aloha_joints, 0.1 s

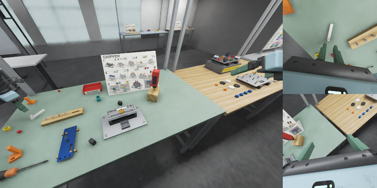R joints 134 79 -81 119 -107 81 -133, 517 -423 315, 71 -10 -70, -15 -99 0, 110. L joints 110 57 -80 34 84 -91 -44, 539 657 87, 0 -1 -100, -36 -93 1, 22. Torso joints 421. Base. Head 0 40. Camera 191 0 488, 76 0 -64, 0 -100 0
[1.927, 0.988, -1.397, 0.599, 1.468, -1.596, -0.763, 0.20, 2.333, 1.381, -1.410, 2.071, -1.872, 1.419, -2.315, 1.00, 0.421, 0.000, 0.000, 0.000, -0.001, 0.701]

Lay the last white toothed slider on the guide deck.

[1.901, 0.969, -1.392, 0.550, 1.465, -1.566, -0.781, 0.20, 2.333, 1.382, -1.410, 2.071, -1.872, 1.418, -2.315, 1.00, 0.421, 0.000, 0.000, 0.000, 0.001, 0.702]
